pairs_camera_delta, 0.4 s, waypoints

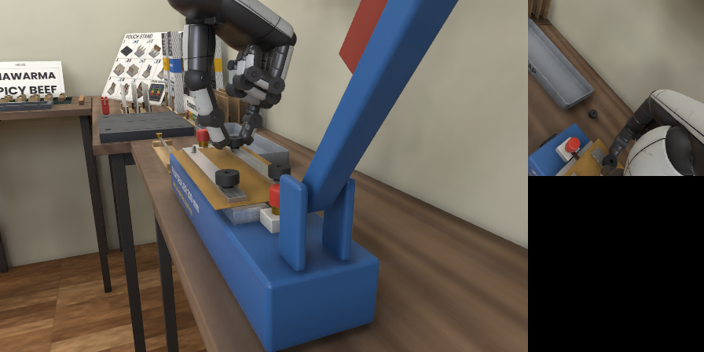R -38 -57 513, 0 96 29, 78 -19 60, 6, tips 23 47 176, 22 85 178, 9 64 89, -14 61 79, -31 60 72. Base. Camera 205, 0 -95 -31

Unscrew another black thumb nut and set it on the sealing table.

position x=+0 y=+1 z=+0 rotation rx=+0.5 ry=-28.7 rz=-9.0 grip=-6 thumb thumb_x=-2 thumb_y=+7 thumb_z=-2 index index_x=+2 index_y=-11 index_z=-3 middle middle_x=+0 middle_y=+0 middle_z=+0 ring ring_x=+0 ring_y=+0 ring_z=+0 little little_x=+1 little_y=+0 little_z=+0 | base forward=+0 left=+0 turn_left=+0.0
